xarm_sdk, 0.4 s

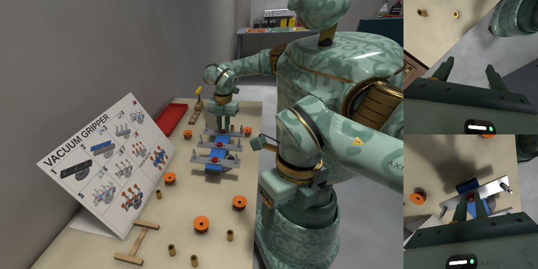R 367 -116 104, 1 0 -100, -81 59 -1, 19. L 361 356 182, 0 -1 -100, -98 -22 0, 74. Base. Camera 545 597 566, -10 -83 -55, -98 17 -7
right.set_servo_cartesian([367.3, -115.7, 103.9, -179.5, 0.2, -126.1])
right.set_gripper_position(143)
left.set_servo_cartesian([361.2, 356.2, 182.3, -179.9, -0.5, -77.6])
left.set_gripper_position(575)
base.move(0.0, 0.0, 0.0)

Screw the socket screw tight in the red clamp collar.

right.set_servo_cartesian([367.1, -115.2, 102.5, -179.4, -0.1, -103.3])
right.set_gripper_position(144)
left.set_servo_cartesian([361.5, 356.2, 182.2, -179.9, -0.5, -77.6])
base.move(0.1, -0.1, 0.0)
